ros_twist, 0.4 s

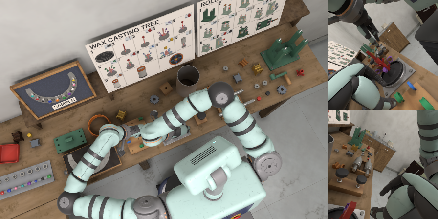R 357 -15 143, 18 -23 -96, -41 -90 14, 17, tips 13 19 104, 13 60 106, 5 37 62. L 415 134 81, -2 -22 -98, -3 98 -22, 18, tips 13 -18 105, 12 -60 105, 6 -37 62. Base. Camera 139 158 1337, 26 -11 -96, -40 -92 0

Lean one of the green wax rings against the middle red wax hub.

right_twist: {linear: {x: 0.029, y: -0.034, z: 0.049}, angular: {x: 0.07, y: 0.40, z: -1.22}}
right_gripper: {position: 0.018}
right_thumb: {thumb_x: 0.000, thumb_y: 0.000, thumb_z: 0.000}
right_index: {index_x: 0.000, index_y: 0.000, index_z: 0.000}
right_middle: {middle_x: 0.000, middle_y: 0.000, middle_z: 0.000}
left_twist: {linear: {x: 0.001, y: -0.009, z: -0.034}, angular: {x: 0.04, y: -0.01, z: -0.06}}
left_gripper: {position: 0.018}
left_thumb: {thumb_x: 0.000, thumb_y: 0.000, thumb_z: 0.000}
left_index: {index_x: 0.000, index_y: 0.000, index_z: 0.000}
left_middle: {middle_x: 0.000, middle_y: 0.000, middle_z: 0.000}
cmd_vel: {linear: {x: 0.000, y: 0.000}, angular: {z: 0.000}}
